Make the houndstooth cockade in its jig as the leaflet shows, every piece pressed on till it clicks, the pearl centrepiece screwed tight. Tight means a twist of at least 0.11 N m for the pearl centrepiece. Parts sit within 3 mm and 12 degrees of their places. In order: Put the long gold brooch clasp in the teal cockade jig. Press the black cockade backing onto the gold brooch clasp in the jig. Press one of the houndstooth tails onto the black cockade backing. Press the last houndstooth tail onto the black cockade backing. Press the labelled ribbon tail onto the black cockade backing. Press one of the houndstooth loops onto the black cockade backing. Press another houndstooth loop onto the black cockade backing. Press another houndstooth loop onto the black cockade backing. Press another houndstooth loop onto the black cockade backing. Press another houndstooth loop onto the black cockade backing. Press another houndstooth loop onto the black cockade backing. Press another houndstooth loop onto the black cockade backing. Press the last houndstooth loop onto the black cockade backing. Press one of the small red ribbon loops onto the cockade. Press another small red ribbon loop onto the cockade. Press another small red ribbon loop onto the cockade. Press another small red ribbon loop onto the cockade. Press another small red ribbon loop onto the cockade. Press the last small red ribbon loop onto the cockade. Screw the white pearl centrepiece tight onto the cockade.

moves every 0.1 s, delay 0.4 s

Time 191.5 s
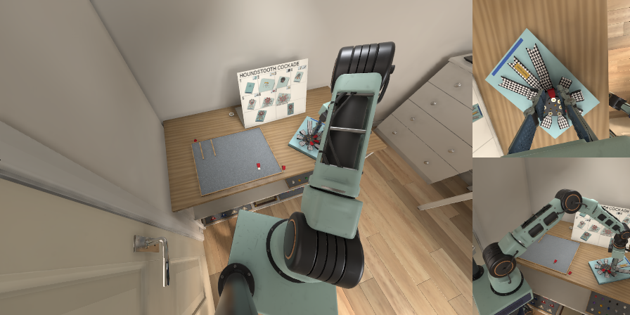C559 R612668388503600506541504409027e563548330

R500497500
R499493500
R499486500
R497482499500500500506
R490486497
R480493495500500500507
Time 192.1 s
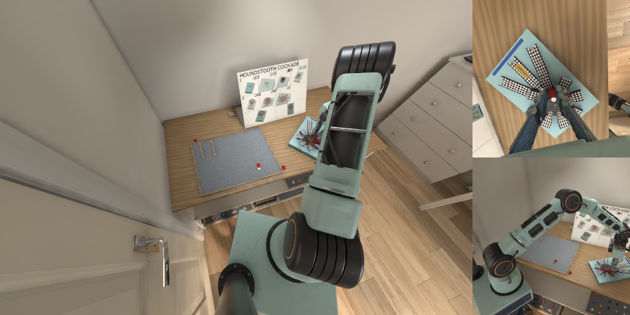C559 R611667388503600506541505409022e563547330

R466497493500499500500
R454498490500496500500
R447499490499485499500
R443500491499473499500
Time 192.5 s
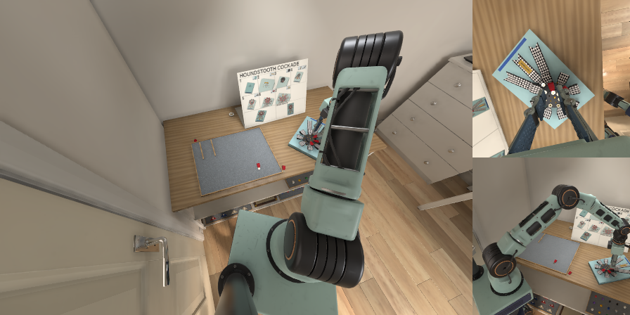C559 R609661387503600506541505409028e561543328

R442501491499462499500
R442500491499453499500
R443500493499450499500
R443499494499450499500
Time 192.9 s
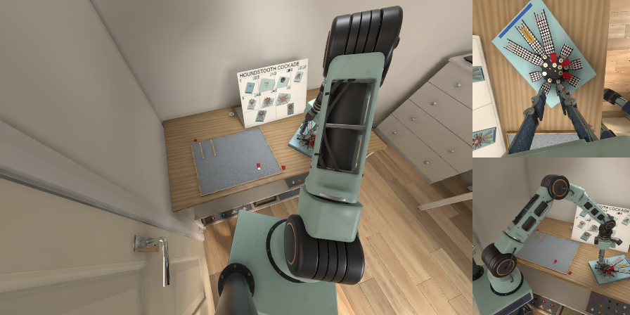C559 R588660383503600507555504417030e551534325

R443498495499451498500
R443498495499451498500
R442499497499450498500
R444499498500451498500
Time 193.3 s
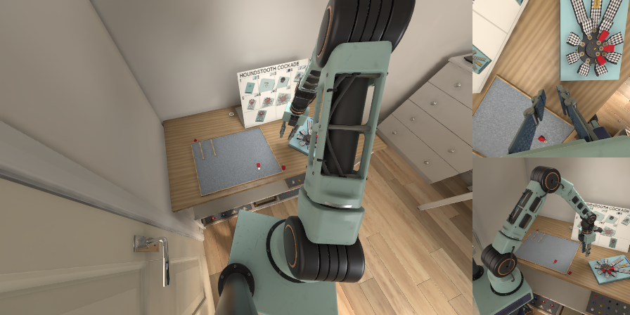C559 R562660380500600507596502473030e544526319

R443500499500450499500
R442501500500451498500e485504503
R442501502500451498500e483506504
R440501502500450498500e485508506
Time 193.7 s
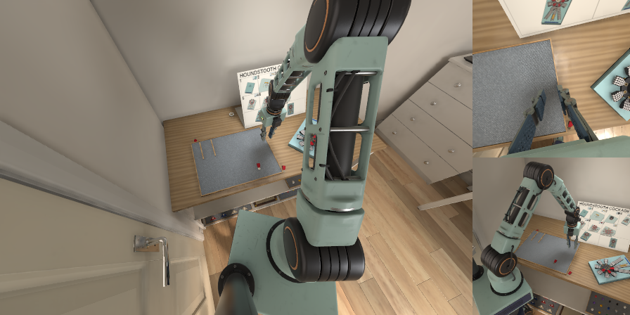C559 R540660379499600506592499538030e538523316

R443501503501451498500
R443501505501451498500
R441500505501450497500
R441500506502450497500
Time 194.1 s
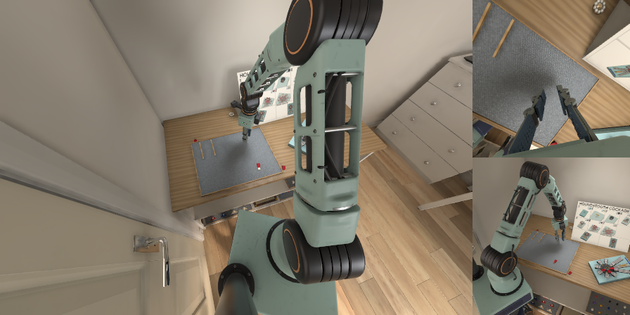C559 R510660379499600505531496595030e531525317

R442500507502451498500
R444501508502451497500
R443501509502450497500
R443503509502451497500
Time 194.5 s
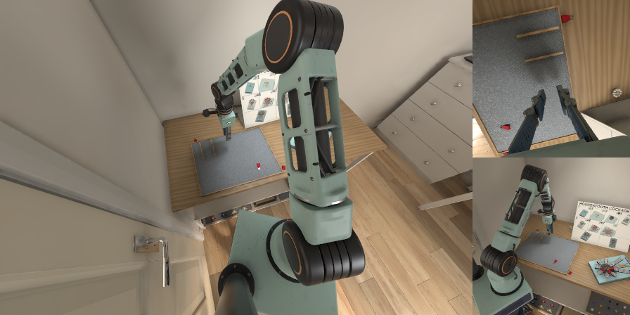C559 R484660380500600505456496590030e525531321

R449508510502452497500
R457513508502456497500
R470520507502466498500
R484524505502478499500
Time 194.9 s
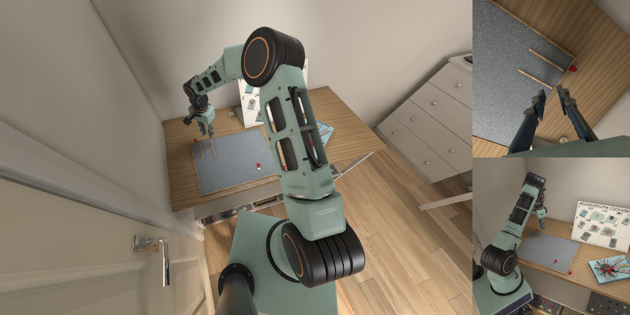C559 R461660383500600507410497543030e517542327

R493519502501489500500
R497512501
R499505500501500501500
R500502500
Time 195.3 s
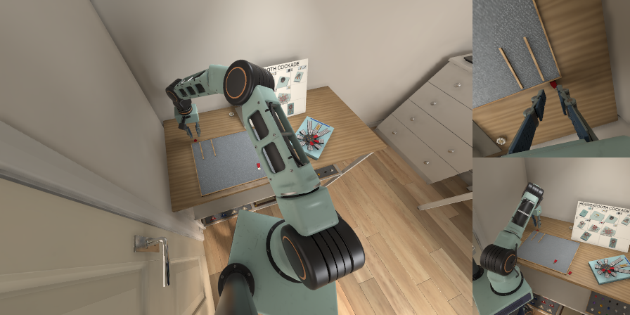C559 R442667386501600509403503476030e507558332

hold
hold
R500501500
R499503501
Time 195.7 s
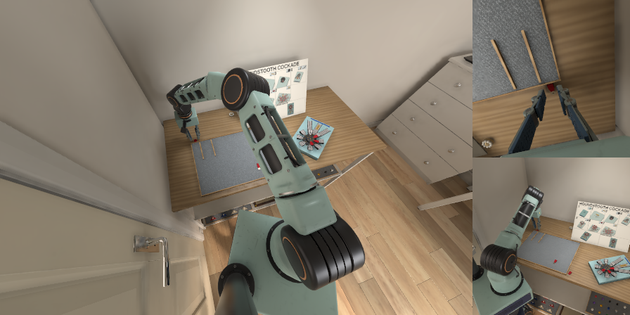C559 R441672387500600510405503470030e505562333

R498508501
R498511500
R499510500
R500508500
R501505500
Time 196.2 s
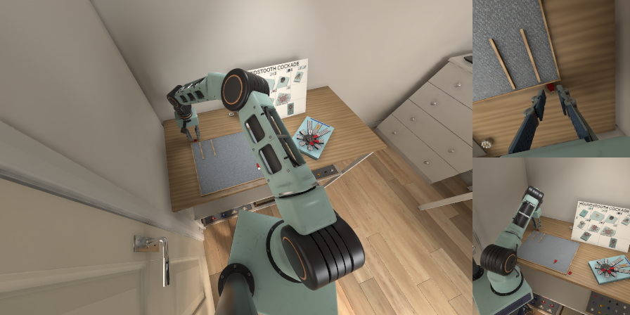C559 R441673387500600510405502470030e505563333

hold
R500500501
hold
R500500500500501500470
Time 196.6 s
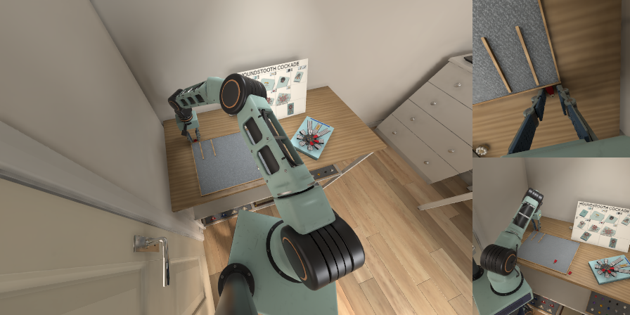C559 R440677387500600510405503470030e504566333

hold
R500500500500500500500
hold
hold
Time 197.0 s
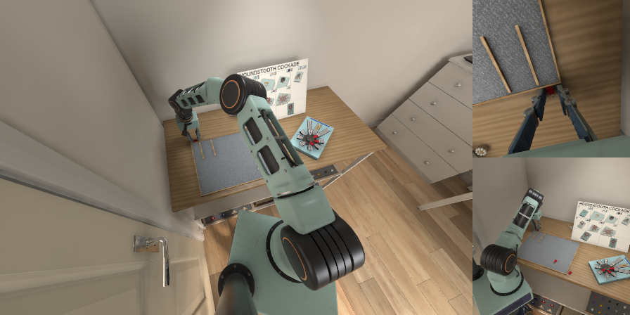C559 R440677387500600510404503471029e504566333

hold
R500497500
R500493500
R500488500
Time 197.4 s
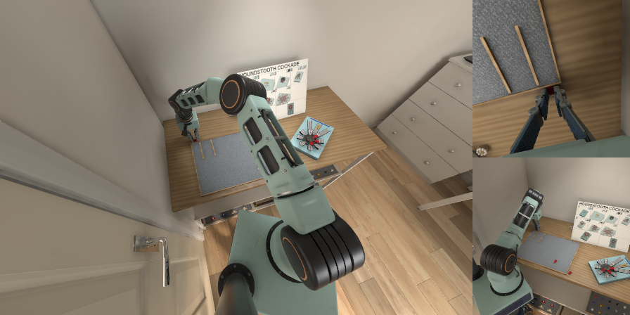C559 R440677387500600510404503471015e504566333

R500485499
R500488499
R499493500
hold
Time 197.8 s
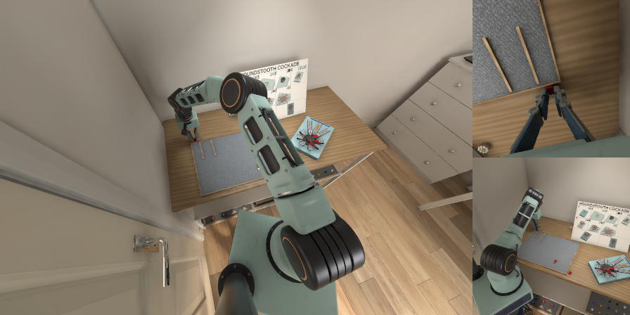C559 R440675387500599510404503471015e504565333

hold
hold
R502497500500501500500
R506493501500502500500
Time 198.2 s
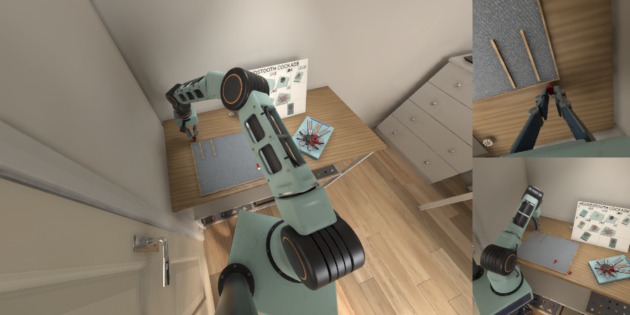C559 R440671387500600510404503471015e505562332

R517484501499507501500
R529478500498514501500
R545479500498521501500
R557484500497526501500
R563490501497529501500
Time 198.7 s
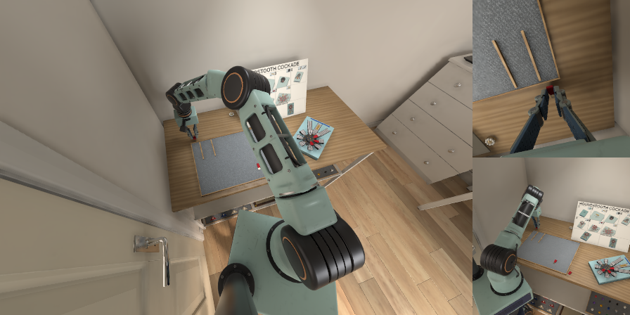C559 R441670387500600510404503472015e506561332

R566495501497531500500
R567499501497531500500
R568500501498531500500
R570500501498532500500
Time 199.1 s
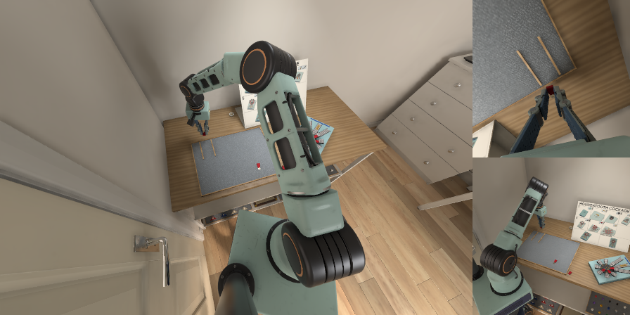C559 R460661387500600508400500502015e519547331

R570500500498532499500
R570501500498531499500
R568501500498530499500
R569500501499532499500
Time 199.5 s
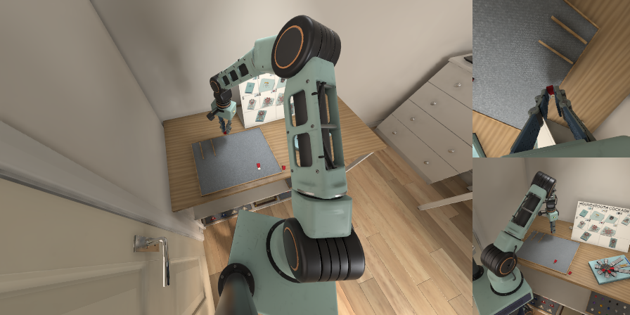C559 R489660388502600504412499548015e533538328

R567500500499532499500
R567501500499531499500
R569502502500531498500
R569502502500531498500
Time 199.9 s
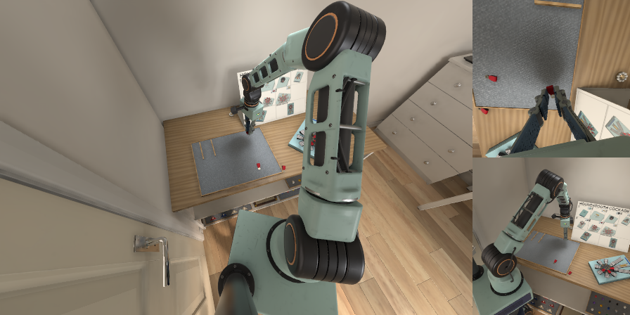C559 R520660389503600500445501583015e545533324

R569501501500531498500
R566501500500530497500
R562501499500529497500
R555502500500527498500
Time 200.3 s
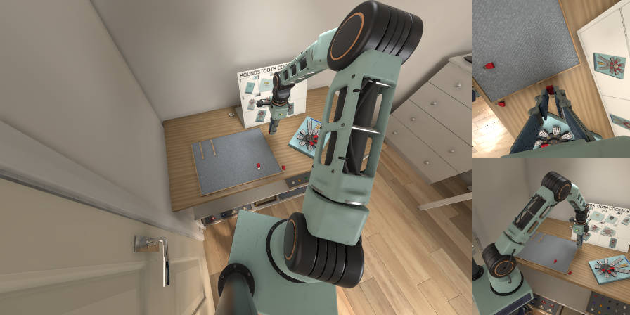C559 R551660390504600498491503600015e555533323

R546505501501522498500
R532510501501515498500
R518514501501508498500
R507512500500503499500
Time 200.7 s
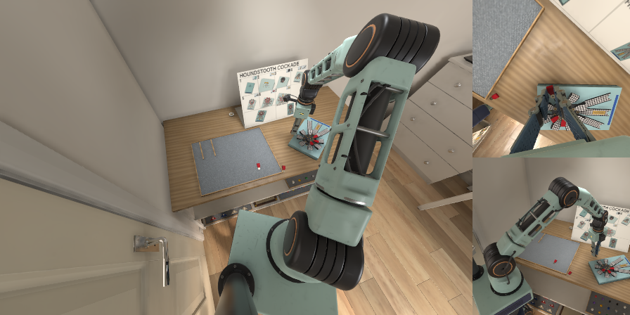C559 R580661390505600495537502593015e564536323

R502506500
hold
R499501500
hold
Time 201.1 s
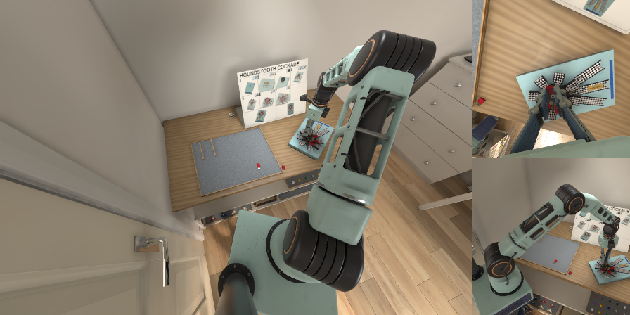C559 R595665390506600495559501581015e569542325

hold
hold
R500500500500501500500
R500500500500502500500
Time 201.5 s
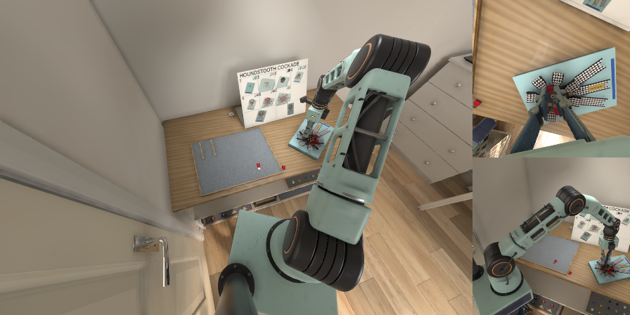C559 R596667390506600495559501581015e569543325

R500502500500503500500
R501504500
R501505501500501500500
R500506501
R500505500
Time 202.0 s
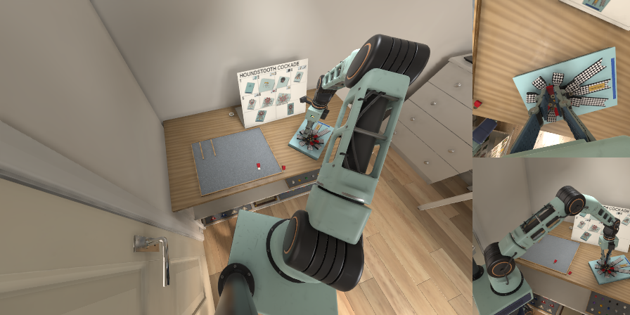C559 R596667390506600495560501580015e569543326

R500505500
hold
hold
R500501500
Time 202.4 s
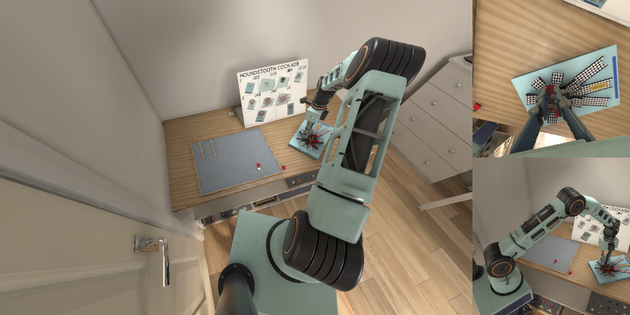C559 R596668391506600494562501578015e569545327

R500498499
hold
R500498500
hold
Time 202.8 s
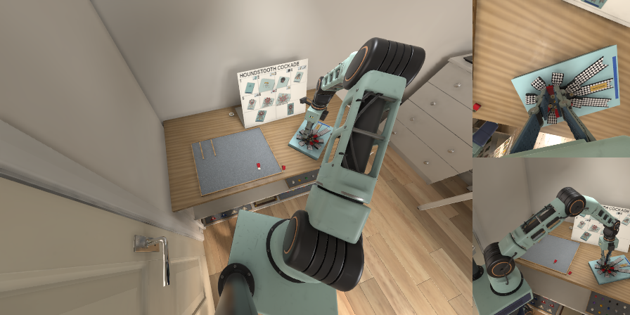C559 R596668391506600494562501578015e570545327

hold
hold
R500500500501500501500
R500501500
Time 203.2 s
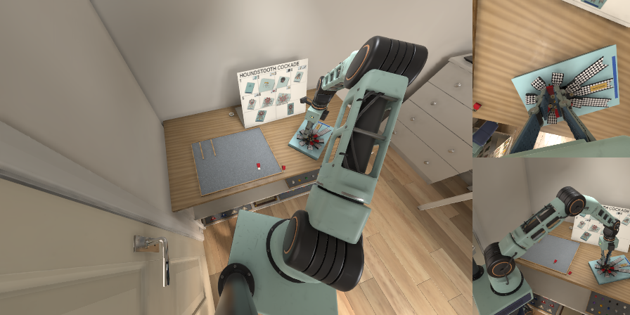C559 R596668390506600494562501578015e569544326

R500501500501500501500
R500501500501500501514
R500500500501500500507
hold
hold
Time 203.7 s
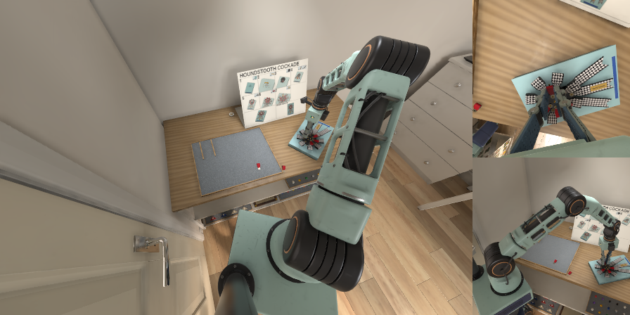C559 R596668390505600495562501578015e570544326

hold
hold
R500497500
R500493500500500500504
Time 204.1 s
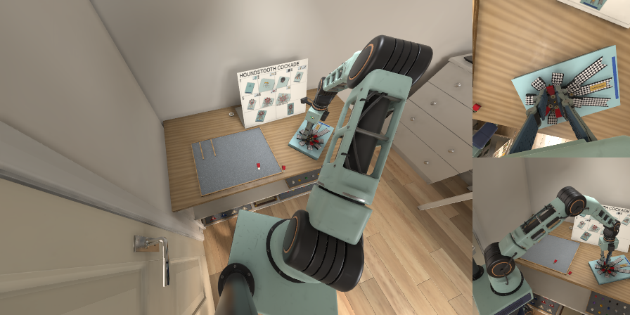C559 R596668390504600496562500578022e570544325

R499487500
R497483498500501500507
R489485493500504501500
R477491487500507501500
R463496479501511501500
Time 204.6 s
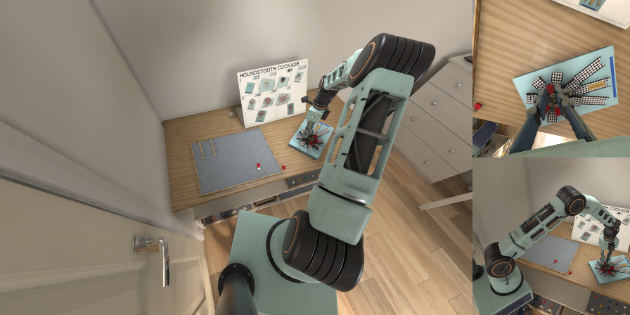C559 R596666390505600496562500578024e570543325

R452499470501515501500
R445500465501518501500
R443500466501518501500e464476488
R442500466500518502500e463479487
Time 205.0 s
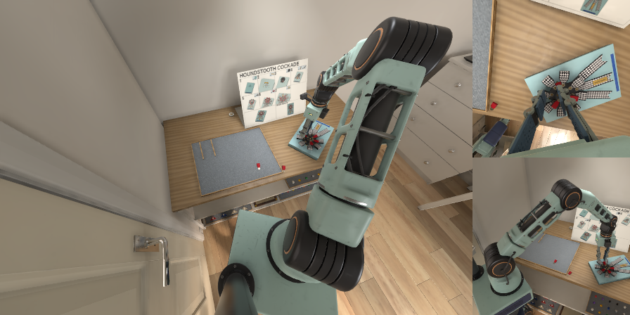C559 R591661387503600497567500575029e567536322

R441499465500518502500e466481486
R443500464500518502500
R446502465500518502500
R451507469500516502500
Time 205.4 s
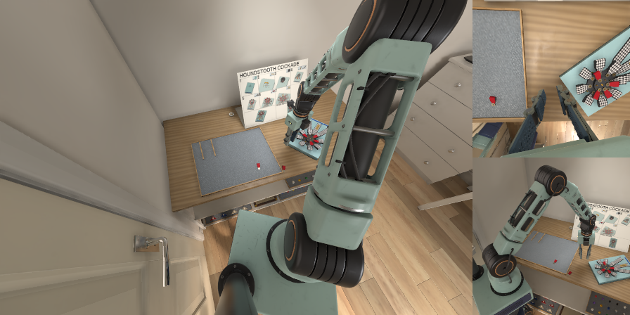C559 R565661371501600499585499553029e553524316

R458511475500513502500
R471516482499509501500
R484519489499506501500
R494516495
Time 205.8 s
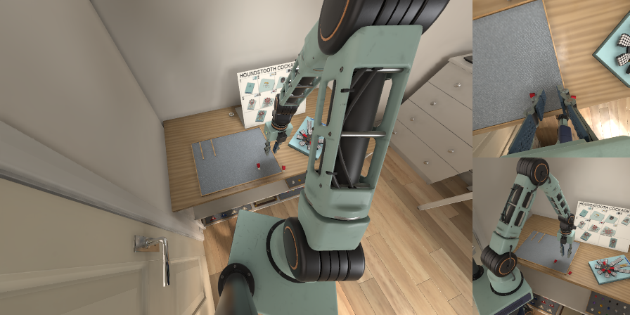C559 R541661355499600500596501528029e539517309

R498510499
hold
hold
hold
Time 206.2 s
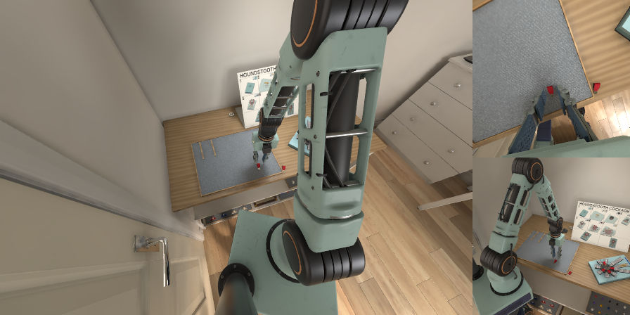C559 R530669348498600500599502515029e530518310

hold
R500502500
R499504500
R498508499
R498511499
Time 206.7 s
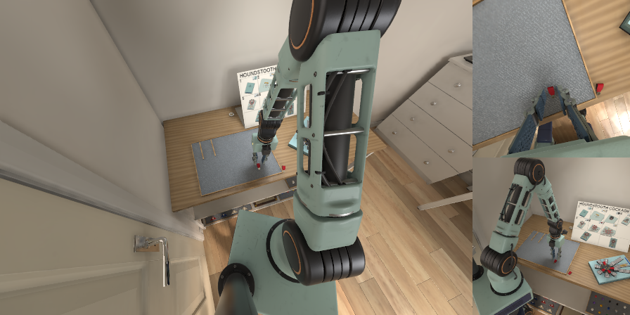C559 R529670348497600500599502515029e530520312

R499511500
R500509500
R500505500
R500502500
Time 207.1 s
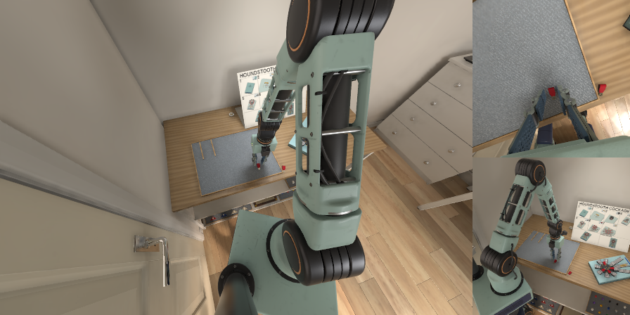C559 R529672348497600500599503515029e530521313

hold
hold
R500500499500500500471
hold
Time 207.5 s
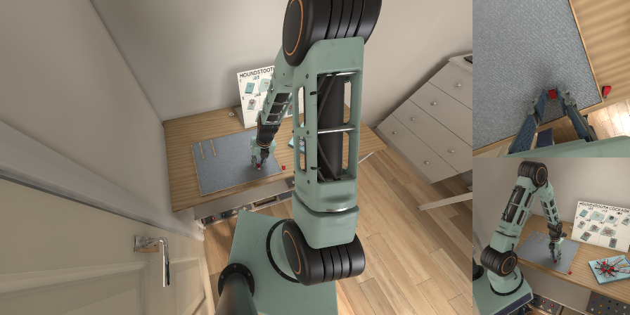C559 R529676348497600500599503515029e530524316

hold
hold
hold
hold
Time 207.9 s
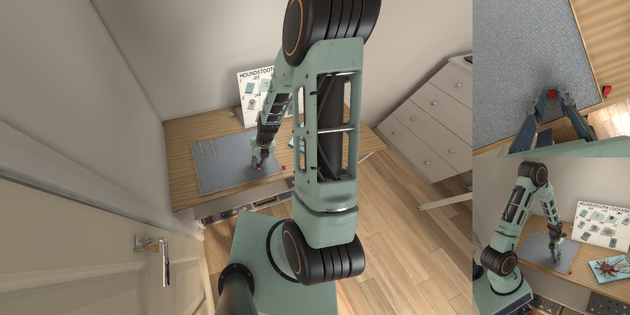C559 R529676348497600500599503515023e530524316

R500499500
R500495500
R500490500
R500486500
R500485500
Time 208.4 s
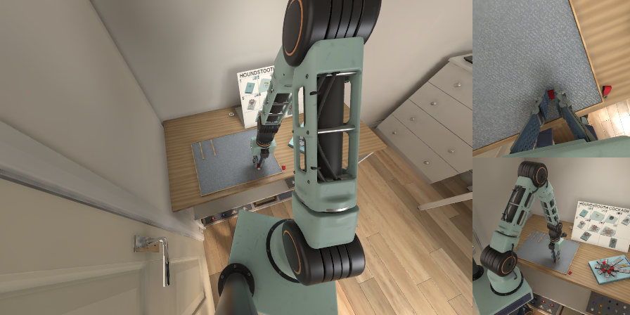C559 R529676348497600500599503515015e530524316

R500490500
R501496500
hold
hold
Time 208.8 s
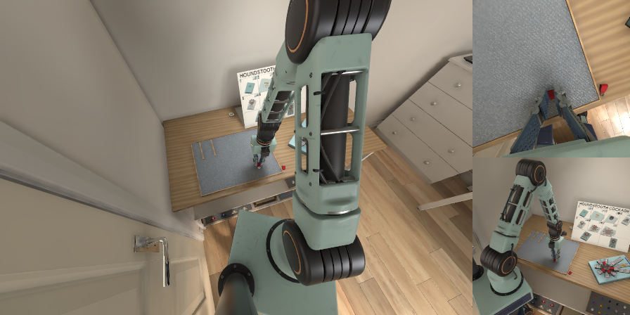C559 R529672348497600500599503515015e530521313

hold
R501497501
R503493502
R512486507500502500500
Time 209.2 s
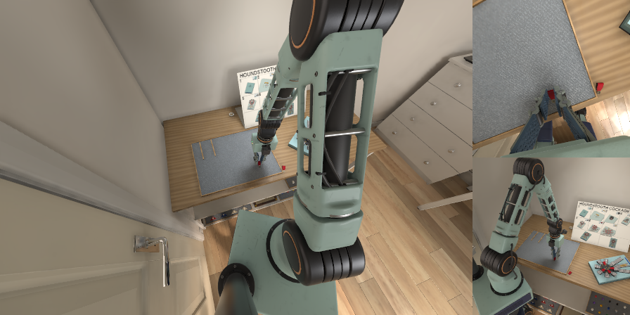C559 R529669348497600500599503515015e530519311

R523481514500503500500
R537482524501504500500
R549488530501505500500
R554494533500505500500
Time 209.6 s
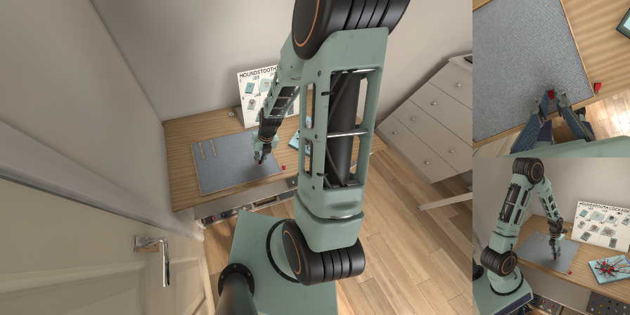C559 R530667349497600500599502515015e531518310

R555498536500505499500
R557499537501506499500
R557500535502506499500
R557499534502506499500
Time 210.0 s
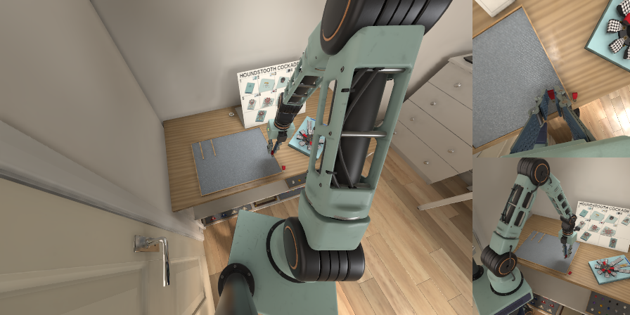C559 R545661358497600501600503509015e539517309

R555500535501506499500
R554500536501505499500
R552501535501505499500
R543505528502505499500
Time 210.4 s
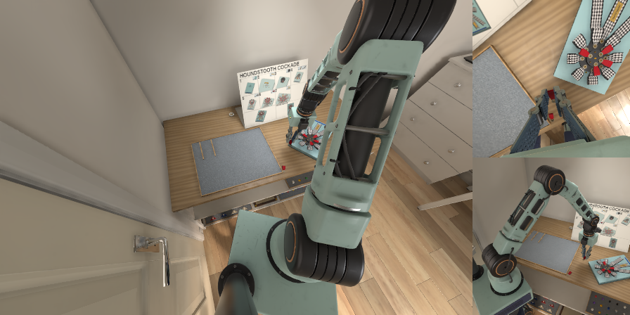C559 R573660376498600502600502500015e551525317

R533510520502503499500
R519513512
R509514505501501499500
R502510501
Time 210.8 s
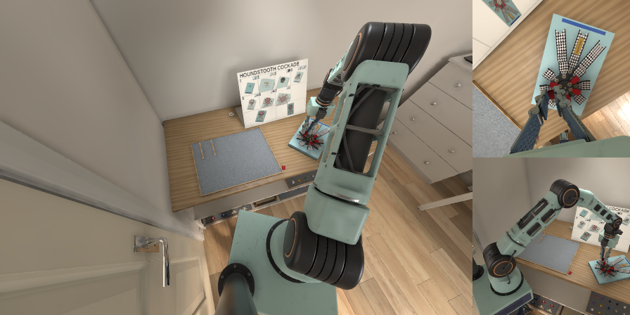C559 R596660391499600502600502491015e563537324

R500504500
hold
hold
hold
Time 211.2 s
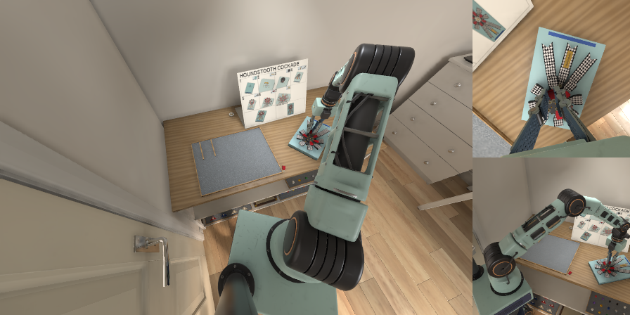C559 R604666395499600503599501489015e568547328

R500501500
R500502500
R500504499
R500505499
R501507499
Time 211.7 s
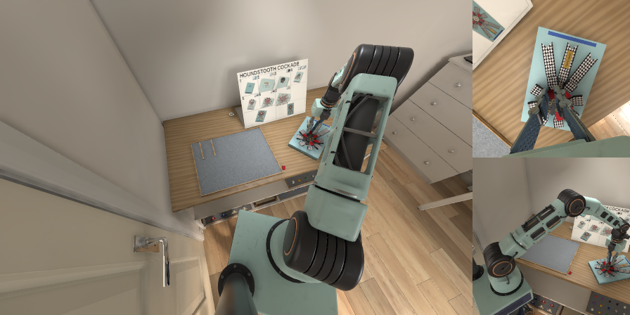C559 R604666395500600504599501489015e568547328

R501507500
R500505500
R500505500
hold
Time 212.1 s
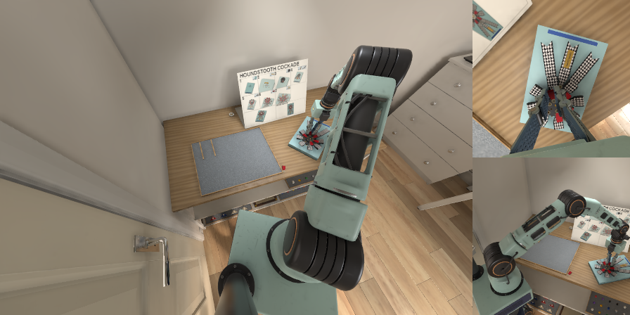C559 R604668395500600504599501489015e569548328

hold
R500501500
R500498500
hold
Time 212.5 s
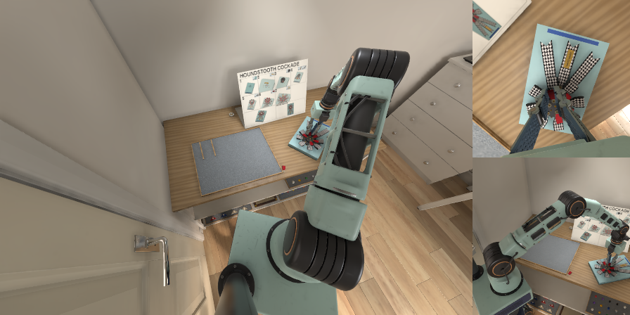C559 R604669395499600503599501489015e569549329

R500498500
hold
R500499500
hold
